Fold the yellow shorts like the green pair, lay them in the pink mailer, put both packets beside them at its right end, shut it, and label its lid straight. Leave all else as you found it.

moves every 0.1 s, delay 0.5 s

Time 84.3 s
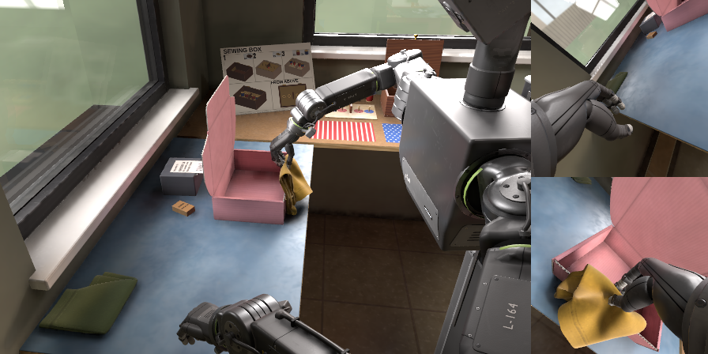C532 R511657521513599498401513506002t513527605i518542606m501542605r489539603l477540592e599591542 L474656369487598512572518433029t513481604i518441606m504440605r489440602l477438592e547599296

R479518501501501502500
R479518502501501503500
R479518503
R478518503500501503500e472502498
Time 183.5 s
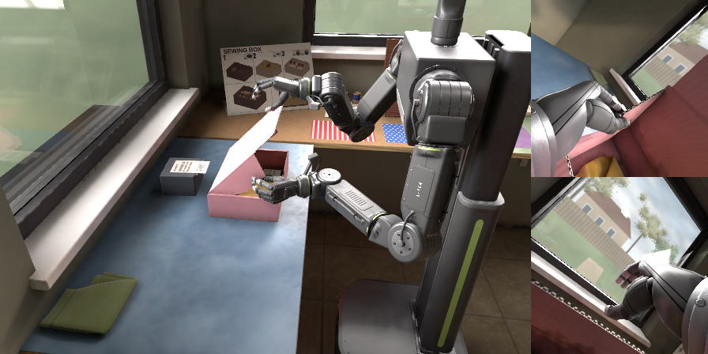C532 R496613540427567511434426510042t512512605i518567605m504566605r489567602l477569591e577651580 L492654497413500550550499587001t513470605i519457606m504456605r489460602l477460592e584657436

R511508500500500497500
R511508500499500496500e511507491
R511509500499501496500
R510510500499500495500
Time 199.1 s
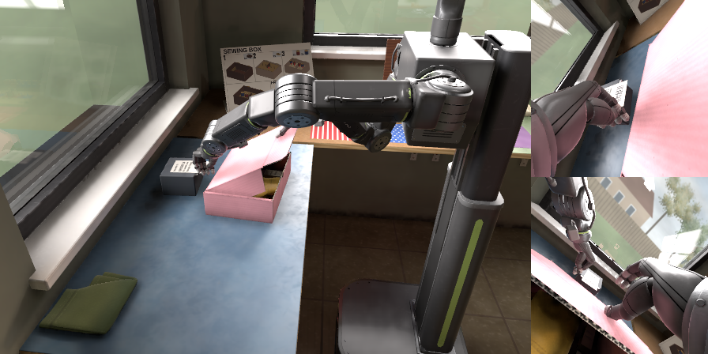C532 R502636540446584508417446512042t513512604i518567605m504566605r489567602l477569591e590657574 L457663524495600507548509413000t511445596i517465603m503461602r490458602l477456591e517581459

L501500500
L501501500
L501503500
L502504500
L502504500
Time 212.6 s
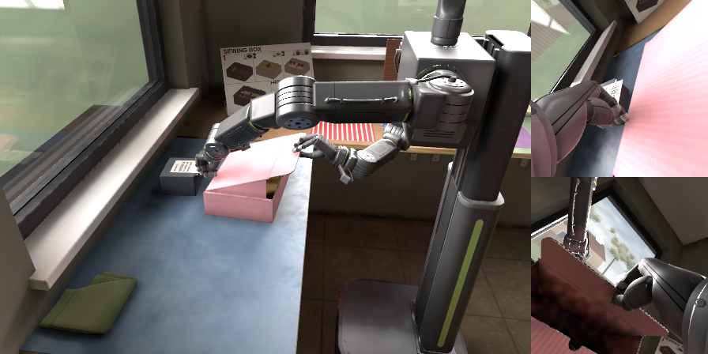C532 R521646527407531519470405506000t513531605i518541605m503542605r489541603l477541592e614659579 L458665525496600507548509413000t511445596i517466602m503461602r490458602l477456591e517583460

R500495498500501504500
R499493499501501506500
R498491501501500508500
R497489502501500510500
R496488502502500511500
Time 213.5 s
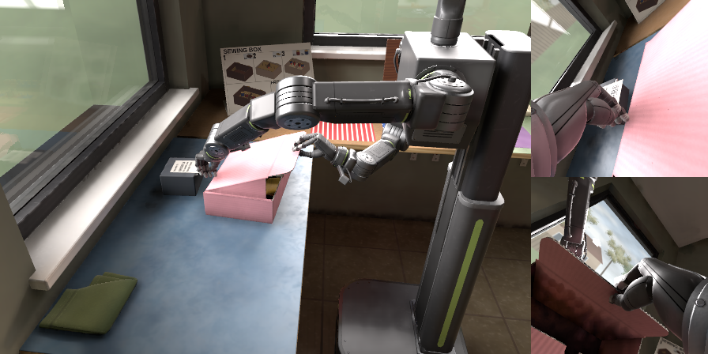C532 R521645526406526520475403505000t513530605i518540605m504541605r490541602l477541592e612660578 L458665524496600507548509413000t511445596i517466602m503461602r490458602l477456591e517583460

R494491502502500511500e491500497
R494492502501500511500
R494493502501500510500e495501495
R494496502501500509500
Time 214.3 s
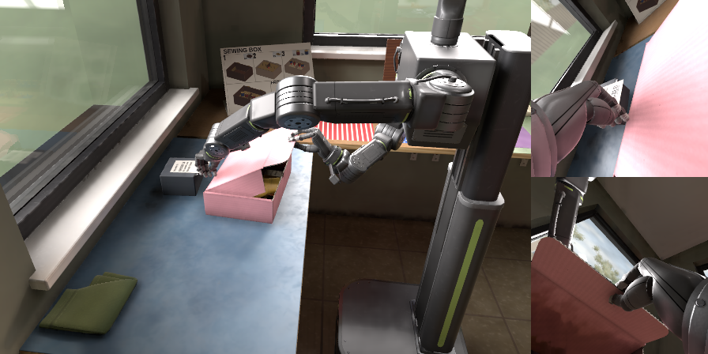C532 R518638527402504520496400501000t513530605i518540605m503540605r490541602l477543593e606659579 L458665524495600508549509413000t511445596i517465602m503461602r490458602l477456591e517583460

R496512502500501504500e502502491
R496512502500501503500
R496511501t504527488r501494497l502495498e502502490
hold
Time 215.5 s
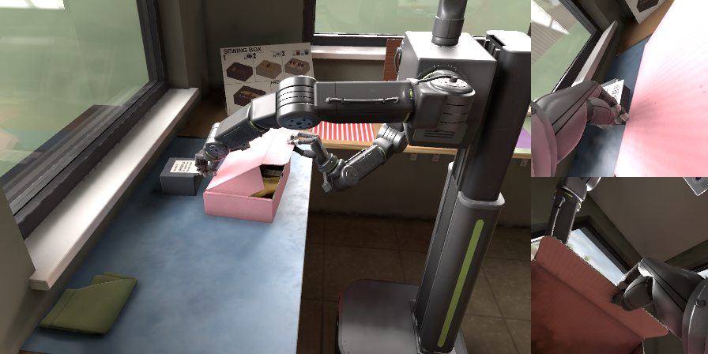C532 R517640528403489521510401498000t513531604i518541605m502541606r489541603l477542592e608660575 L458664524495600507549509413000t511444596i517465603m503461602r490458602l477456591e517583460

R493509500l502498499
R492509500t502518494i495491496m500498499r501496498l501499499
R492509500t502517494r501497498
R492509500
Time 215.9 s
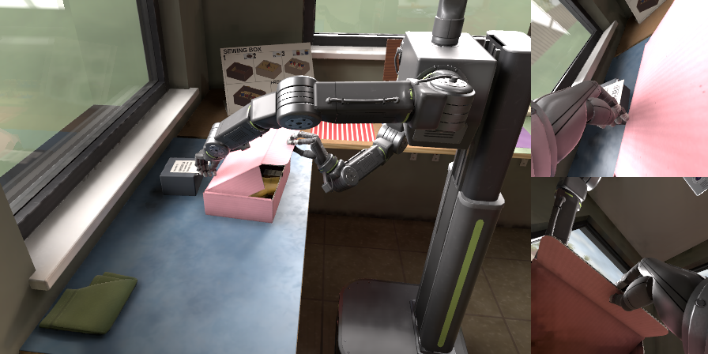C532 R517641528403489521510401498000t513531604i520541605m504541605r489541602l477542592e608660575 L458664524495600507549509413000t511444596i517465603m503461602r490458602l477456591e517583460

R492509500t503517494i497491496l499501500
R492509501
R492508501i499491496r500497498 L504504500
R492507502t504516494i501492497m501495498l500501501
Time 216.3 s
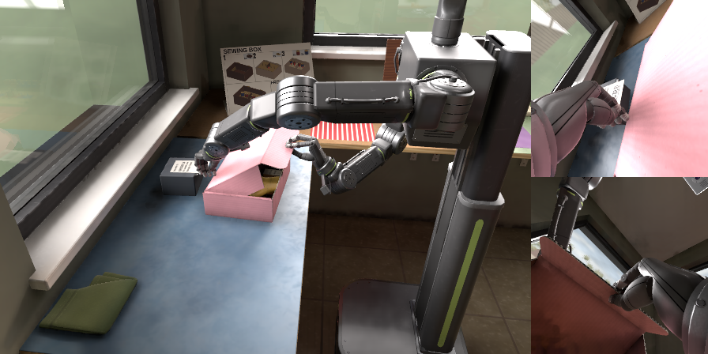C532 R515643528403489521511401498000t513530605i520540605m503542605r490541602l478540591e607660574 L458664524495600507549509413000t511444596i517465603m503461602r490458602l477456591e517583460

R493506502
Ri499490496r501497498
hold
hold
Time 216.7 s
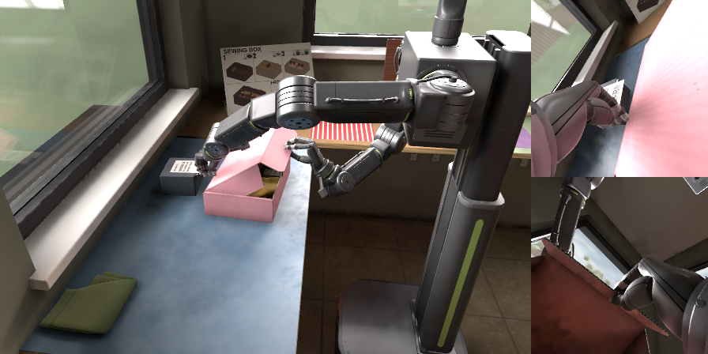C532 R514645528403489521511401498000t512531605i516542605m503543606r490542602l477541591e605660573 L458664524495600507549509413000t511444596i517465603m503461602r490458602l477456591e517583460

hold
R494503500t502513496i498491496m499495498r501498499
Rt502511497i498492497m499496499r500499499
R493504500t502509497r500499500
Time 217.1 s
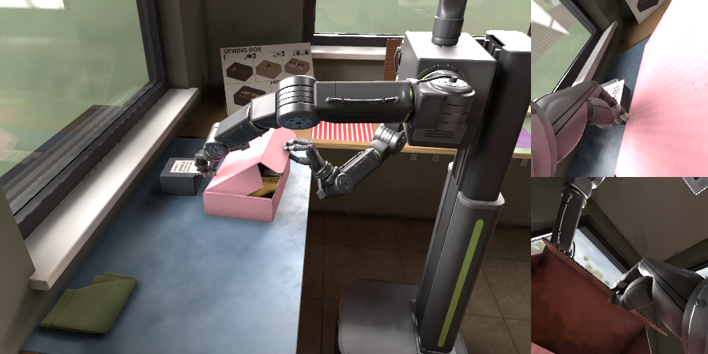C532 R514647528403488521512401498001t514530605i519543606m504544606r489543601l477541592e605660573 L458664524495600507549509413000t511444595i517464603m503461602r490458602l477456591e517583460

R492504501499499497500i499493497r500501500
R492505501t502508498
R492505501499500496500t502508498
R492505501t501509498i499493498m501494497r500501501
R492505501499500496500i499494498
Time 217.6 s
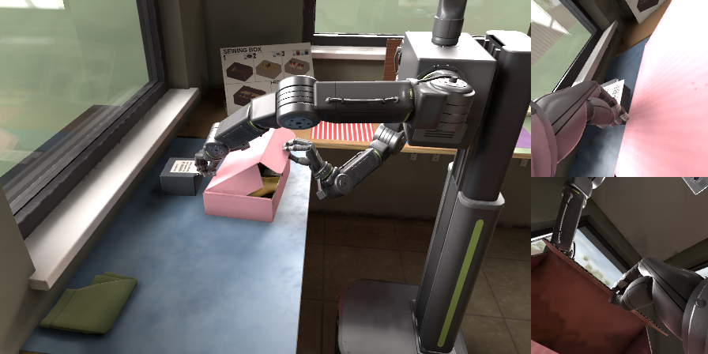C532 R513647528403488521512401498002t513530605i518543606m503545606r490543601l477541592e604660573 L458664524495600507549509413000t511444595i517464603m503461602r490458602l477456591e517583460

R493504501
R493504501t501511497
R494503501t501511497
hold
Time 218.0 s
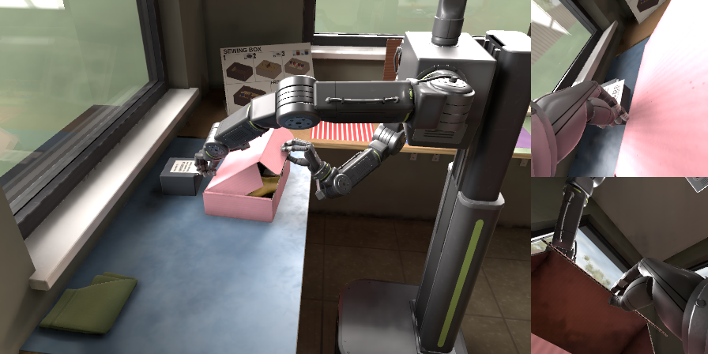C532 R512648528403489521511401498005t513527605i518544606m503546607r490544601l477541592e604660573 L458664524495600507549509413000t511444595i517464603m503461602r490458602l477456591e517583459

Ri500494498
hold
hold
Rt501498500i499500500m500499500
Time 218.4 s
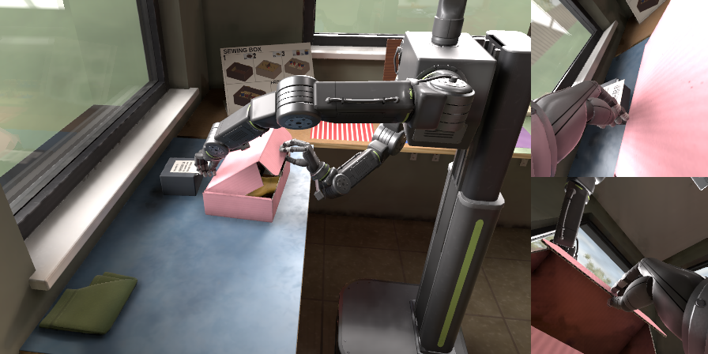C532 R511648529403490521509400498008t513525606i518544606m503547606r490545602l477541592e604660572 L458664524495600507549509413000t511444595i517464603m503461602r490458602l477456591e517583459

Rt500495500
Rt499494501i500499500m500499500
Rt499494501
Rt499494501
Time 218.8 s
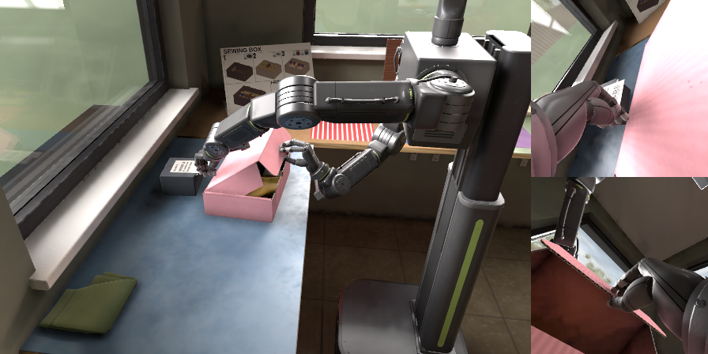C532 R511648529403491521509400499009t513524606i518544606m503547606r490545602l477541592e604660572 L458664524495600507549509413000t511444595i517464603m503461602r490458602l477456591e517583459

Rt499494500
Rt499494500
Rt499494500
Rt499494500
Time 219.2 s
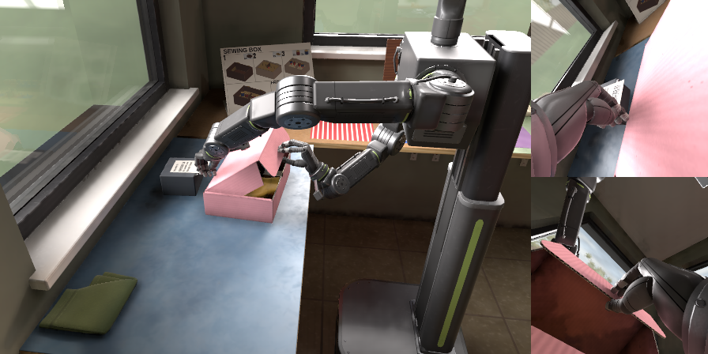C532 R510649529403492521508400499016t513518607i518544606m503548607r490545602l477541592e603660572 L458664524495600508549509413000t511444595i517465603m503461602r490458602l477456591e517582459

R499501500500500499500t499494499
Rt499495499
Rt499494499
Rt499494499
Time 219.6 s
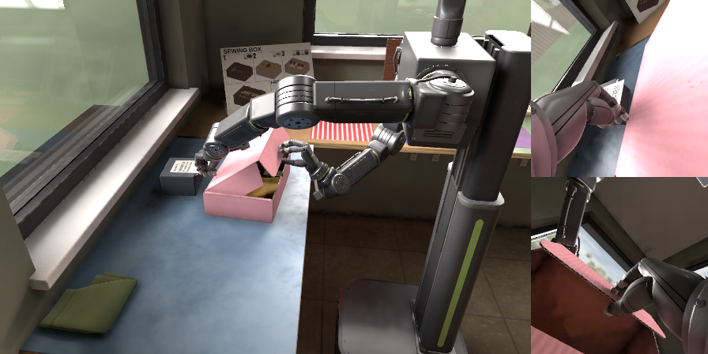C532 R510649529403492521508400499023t512510607i518544606m503548607r490545602l477541592e604660572 L458664524495600507549509413000t511444595i517465603m503461602r490458602l477456591e517582459

Rt499494499
Rt498482494
R499502499500500498500
R500503499499500497500i500501500
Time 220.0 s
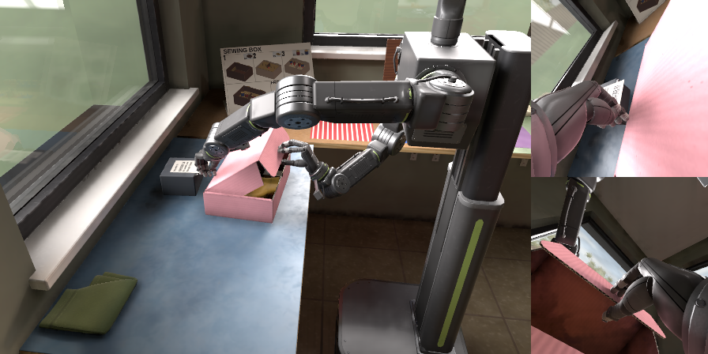C532 R510649529402492521508400499030t511504606i518544606m503548607r490545602l477541592e604660572 L458664524495600507549509413000t511444595i517465603m503461602r490458602l477456591e517582459

R500504498499500495500
R501504498499500494500m500498499
R501504499498500492500 L503503500
R502505499498500491500i500503501 L503504500
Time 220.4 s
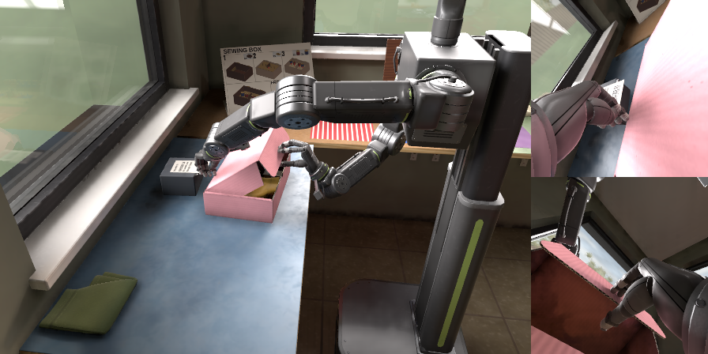C532 R510649529402492521508400499043t509490603i518544606m503548607r490545602l477541592e604660572 L458664524495600507549509413000t511444595i517465603m503461602r490458602l477456591e517582459

R502506499498499490500i501504501
R502506500498499490500
R502507500498500489500
R502507500497500489500i500503501
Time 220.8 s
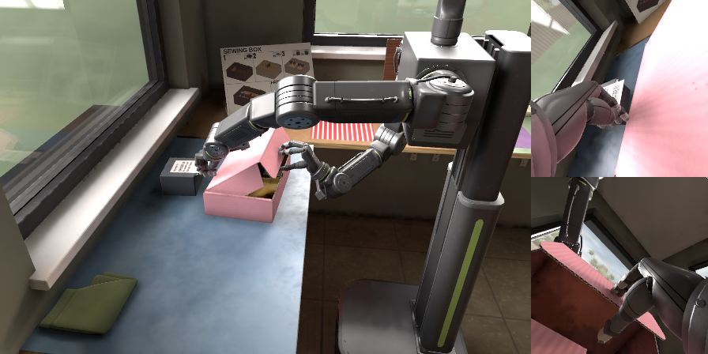C532 R511650528402497521503400500050t508483600i518542606m503547606r490545602l477541592e605660572 L458664524495600507549509413000t511444595i517465603m503461602r490458602l477456591e517582459

R501506499497500488500
R501507500497500488500i500501500m500501501
R500506500497500488500i500499500m500501501 L503503500
R500507501498500488500
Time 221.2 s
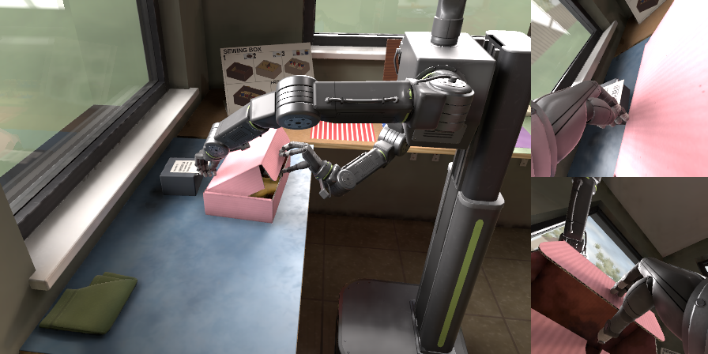C532 R511652528402507520493400502050t508483600i518543606m503547606r490545602l477541592e609661572 L458664524495600507549509413000t511444595i517465603m503461602r490458602l477456591e517583459

R500506501498500488500e510500495 L503503500
R500506500498500488500 L503504500
R500505500498500490500
R500505500498500492500
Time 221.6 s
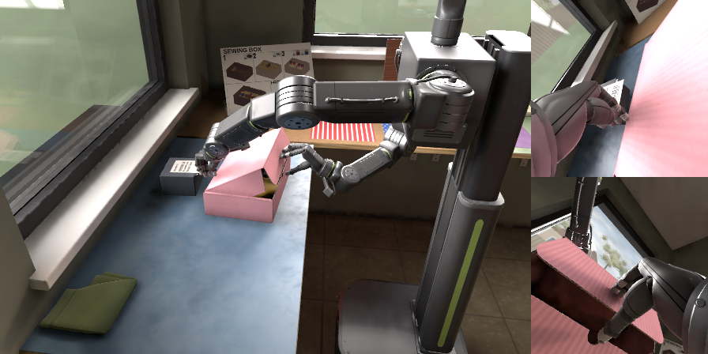C532 R512654528404520520481402505050t508483600i518545606m503546605r490545602l477541592e613661570 L458664524495600507548509413000t511444595i517465603m503461602r490458602l477456591e517583459

hold
hold
hold
hold
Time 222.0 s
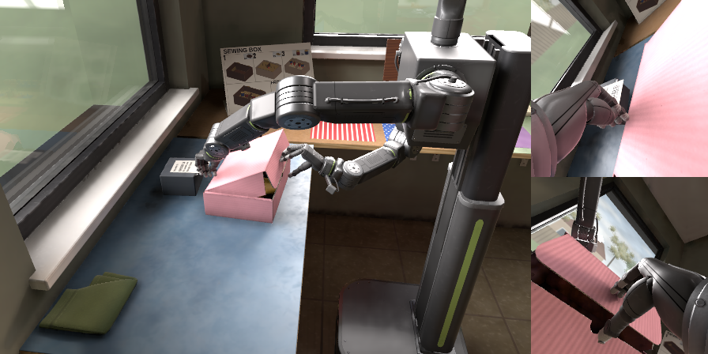C532 R512656528407532520469405507050t508482600i518544606m503546605r490545602l477541592e617661568 L458665524495600507549509413000t511444595i517465603m503461602r490458602l477456591e517583459

hold
R498502501500500499500
R497503501500500498500
R496503501499500497500
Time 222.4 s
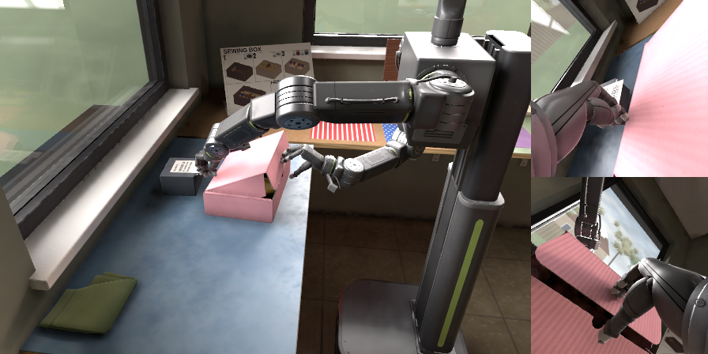C532 R513657528409537519464407508049t508482600i518544606m503546605r490545602l477541592e619661567 L458665524495600507549509413000t511444595i517465603m503461602r490458602l477456591e517583459

R495504501499500497500
R495504501499500497500
R496506501499500497500
R497507501500500497500
R499508500
R500509500500500498500i500502500
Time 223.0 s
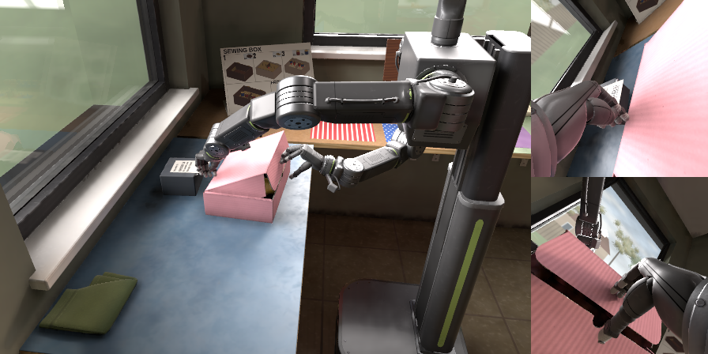C532 R512657528410538519463408508049t508482600i518544606m503545605r490545602l477541592e619661567 L458665524495600507549509413000t511444595i517465603m503461602r490458602l477456591e517583459

R500509500
R501509500i500502501
R500508500
R500507500
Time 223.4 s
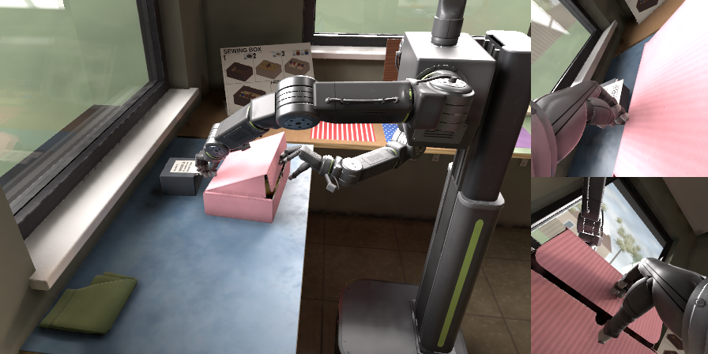C532 R511659528411541519460409509049t508482600i518543606m503545606r490545602l477541592e619661566 L458665524495600507549509413000t511444595i517465603m503461602r490458602l477456591e517583459

L502504500
hold
R499502500
Rm500501500
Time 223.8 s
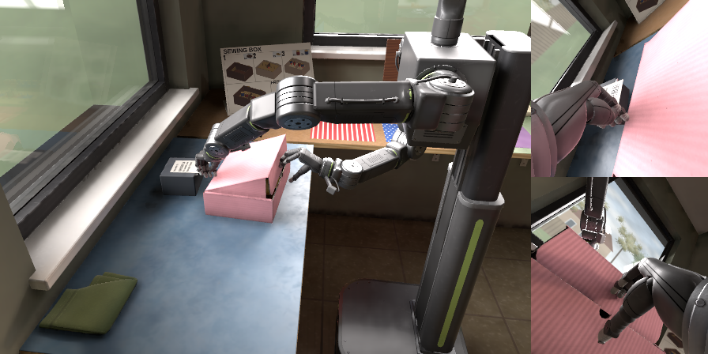C532 R512661528411542519459409509049t508482600i518543605m503545605r490545602l477541592e619661566 L458665524495600507548509413000t511444595i517465603m503461602r490458602l477456591e517583459

hold
hold
R499502500i500501500m500502501
R499504500 L502503500
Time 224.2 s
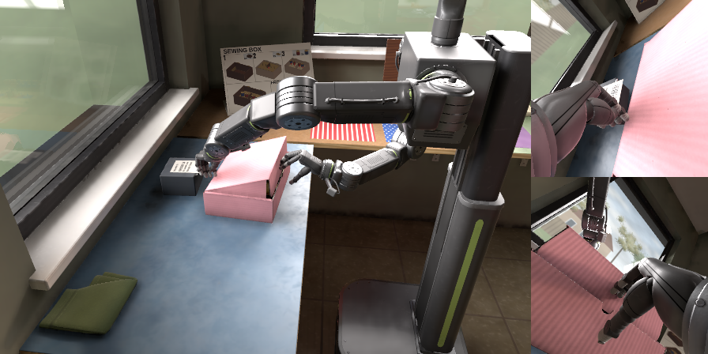C532 R512662528411542519459409509050t508482600i518543606m503546606r490545602l477541592e619661566 L458665524495600507548509413000t511444595i517465603m503461602r490458602l477456591e517583459

R500506499
R502508499
R502508499 L502504500
R502507500499500498500
R504503500499500497500 L502503500
R506499499499500496500
R509495499499500496500
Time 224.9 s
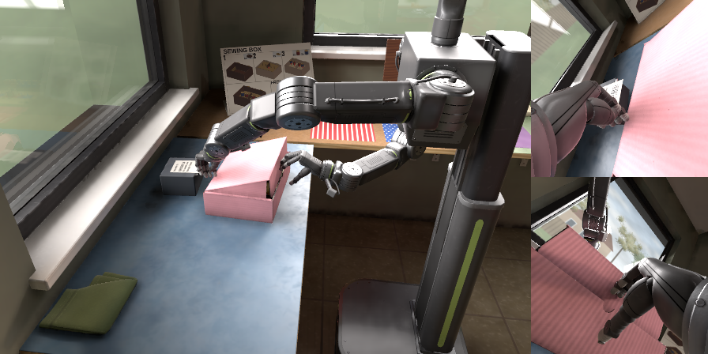C532 R512663528411542519459409509049t508482600i518543605m503546605r490545602l477541592e619661566 L458665524495600507548509413000t511444595i517465603m503461602r490458602l477456591e517583460

R512490498499500495500
R511484499499500494500t500502501e514498496
R507478500499500493500t500504502e509498497
R502474500498500492500t500506502e501499499
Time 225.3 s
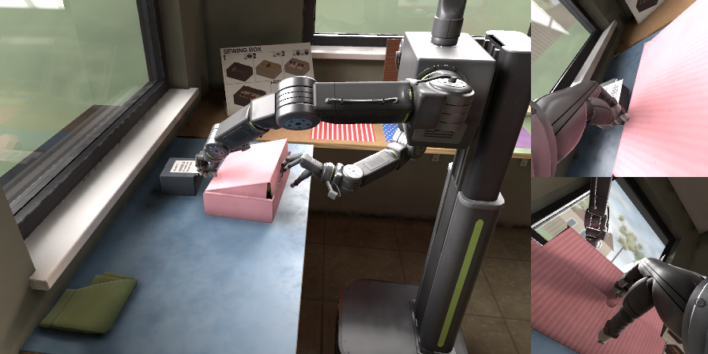C532 R513665528412543519458410510050t508482600i518543605m503546605r490545602l477541592e619661566 L458665524495600507548509413000t511444595i517465602m503461602r490458602l477456591e517583460

R498472500498499491500t500505502e494501500
R495475500498500491500t500504501e489502498
R492479500498500490500t500502501e485502497
R486483501498500490500e477503499
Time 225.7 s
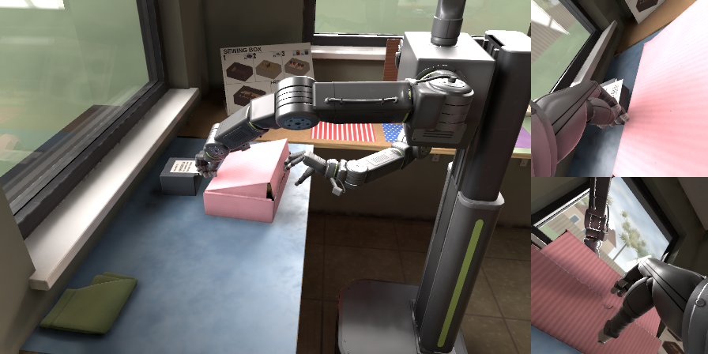C532 R516663527414548519453412511051t508483600i518544606m503548606r490545602l477541592e624660564 L458665524496600507548509413000t511444595i517466602m503461602r490458602l477456591e517583460

R480487503498500491500e469503503
R479495503498499493500e469502507
R482502504499500495500e473501509
R488508503e480500511
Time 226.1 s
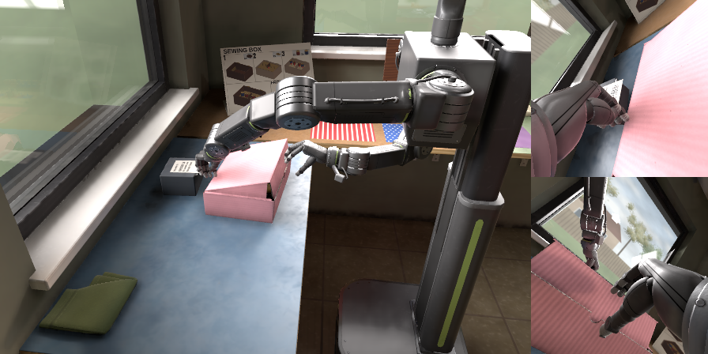C532 R516655528419556517445417512045t508489602i518544606m503548606r490545602l477541592e623660564 L458665524496600507548509413000t511444595i517466602m503461602r490458602l477456591e517583460

R492509502500500498500
R496507501
hold
hold
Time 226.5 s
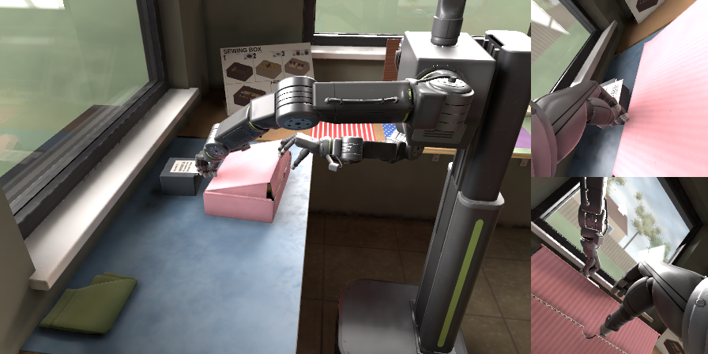C532 R510651528425564516437424514044t508490603i518544606m503548606r490545602l477541592e615661564 L458665524496600507548509413000t511444595i517466602m503461602r490458602l477456591e517583460

hold
hold
hold
R501502500
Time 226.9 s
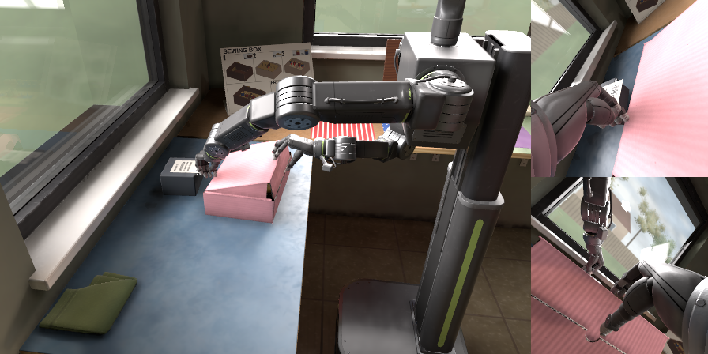C532 R507654529427567516435425514044t508490603i518544606m503548606r490545602l477541592e610661567 L458665524496600507548509413000t511444595i517466602m503461602r490458602l477456591e517583460

R501504501
R502507501
R502508501
R503508500 L502503500
R503508499
R502508499
R502508500
